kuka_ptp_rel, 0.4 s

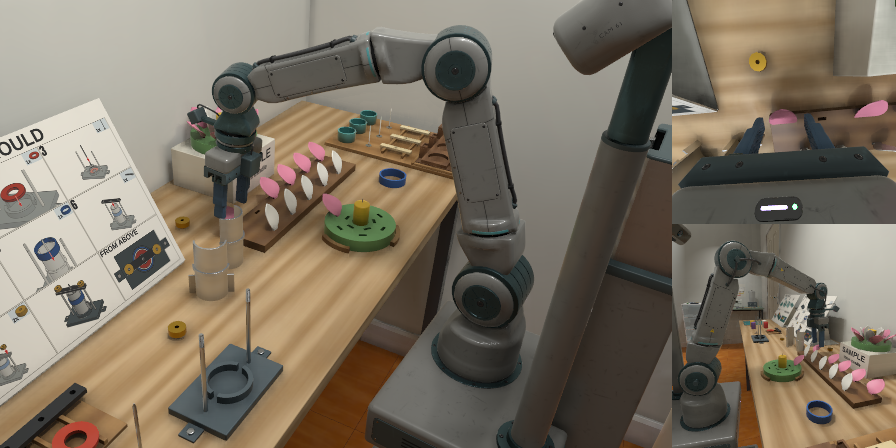R joints 0 14 18 98 -6 65 15, 528 120 62, 9 1 -100, 7 -100 0, 57. Torso joints 260. Camera -120 901 649, 41 -75 -52, -86 -51 6

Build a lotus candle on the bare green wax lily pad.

PTP_REL {A1 -0.06, A2 0.13, A3 -0.03, A4 0.35, A5 -0.06, A6 -0.46, A7 0.09}
